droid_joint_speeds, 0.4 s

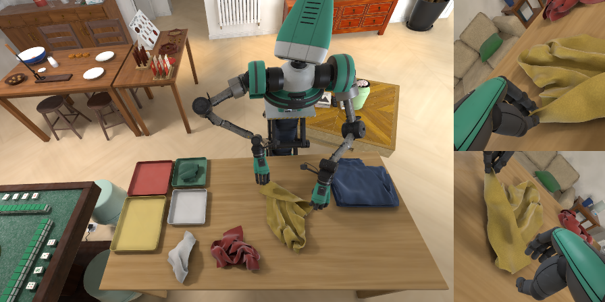R joints 56 71 -85 133 20 -56 71, 399 -180 69, 6 1 -100, 98 17 6, 41, tips 15 19 124, 21 75 126, 4 75 126, -12 75 122, -28 77 109. L joints 38 19 -43 91 22 -69 24, 554 42 62, 0 0 -100, -94 34 0, 0, tips 17 -38 125, 24 -50 126, 4 -51 126, -13 -47 122, -28 -48 110. Torso joints 286. Base. Camera 1011 -276 1108, -61 -8 -79, -1 100 -9

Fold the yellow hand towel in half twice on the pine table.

[0.09, 0.10, 0.10, 0.09, 0.21, -0.07, -0.07, 0.57, 0.000, 0.000, 0.000, 0.000, 0.000, 0.000, 0.000, 0.000, 0.000, 0.000, 0.000, 0.000, 0.000, 0.000, 0.000, 0.00, 0.00, 0.00, 0.00, 0.00, 0.00, 0.00, 1.00, 0.000, 0.000, 0.000, 0.000, 0.000, 0.000, 0.000, 0.000, 0.000, 0.000, 0.000, 0.000, 0.000, 0.000, 0.000, 0.000, 0.000, 0.000, 0.000]
